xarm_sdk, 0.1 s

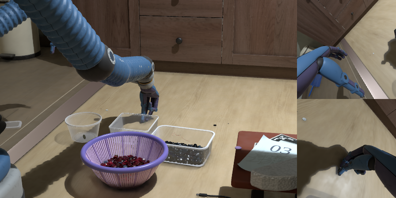R 938 -346 13, -25 7 -96, 95 -17 -26, 6, tips 14 25 144, 22 46 141, 6 46 140, -9 32 71. L 874 -29 313, 0 0 -100, -100 0 0, 116, tips 15 27 139, 23 -111 142, 6 -111 142, -11 -112 137. Camera -838 -897 781, 90 27 -35, 28 -96 -2
right.set_servo_cartesian([937.6, -345.6, 13.5, -164.7, -1.6, 79.5])
right.set_gripper_position(44)
right.move_thumb(14.0, 25.2, 144.4)
right.move_index(22.0, 46.4, 140.5)
right.move_middle(5.5, 46.0, 140.0)
right.move_ring(-8.7, 31.6, 70.6)
left.set_servo_cartesian([874.4, -29.2, 312.6, 179.7, 0.1, -90.1])
left.set_gripper_position(850)
left.move_thumb(15.1, 26.8, 138.8)
left.move_index(23.0, -110.8, 142.2)
left.move_middle(6.0, -110.8, 142.1)
left.move_ring(-10.5, -111.5, 137.4)

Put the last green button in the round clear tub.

right.set_servo_cartesian([935.9, -345.8, 12.9, -165.4, -1.5, 79.5])
right.set_gripper_position(46)
right.move_thumb(13.1, 24.2, 144.4)
right.move_index(22.1, 46.6, 140.7)
right.move_middle(5.5, 45.9, 140.1)
right.move_ring(-8.7, 31.6, 70.7)
left.set_servo_cartesian([874.4, -29.2, 312.4, 179.7, 0.1, -90.1])
